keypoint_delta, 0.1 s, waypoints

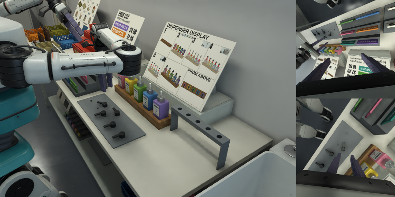R -194 517 978, 1 100 0, 46 -1 89, 40. L -356 355 1237, 59 77 -22, -32 48 81, 128. Base. Camera 1445, 0 51 86, 100 0 0

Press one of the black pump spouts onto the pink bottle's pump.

R485559489502500500498500502 L500500500 B500500500
